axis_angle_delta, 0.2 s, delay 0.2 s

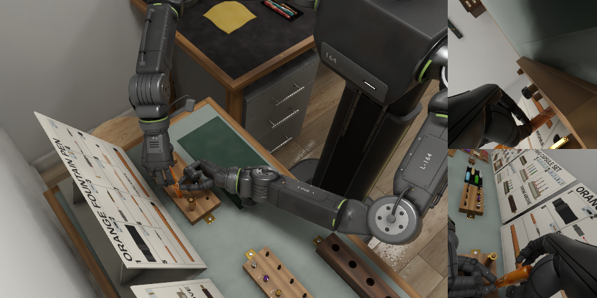R 576 -112 138, -12 4 -99, 66 75 -5, 33, tips 12 17 105, 20 62 105, 5 62 105, -8 34 55, -18 33 50. L 556 -103 69, 96 -26 -14, 26 97 0, 0, tips 13 -35 103, 14 -46 105, 5 -37 58, -8 -35 51, -18 -34 47. Base. Camera 791 344 917, -37 -45 -81, -78 63 0

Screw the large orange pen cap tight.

right position: 0.1 0.0 -0.1; rotation: 0.24 -0.11 0.97 14.0; gripper: 3.3; thumb: 0.0 0.0 0.0; index: 0.0 0.0 0.0; middle: 0.0 0.0 0.0; ring: 0.0 0.0 0.0; little: 0.1 0.0 0.0
left position: 0.5 0.1 0.0; rotation: -0.14 -0.37 0.92 0.3; thumb: 0.1 -0.3 -0.1; index: 0.1 0.7 -0.2; middle: 0.0 0.0 0.0; ring: 0.0 0.0 0.0; little: 0.0 0.0 0.0
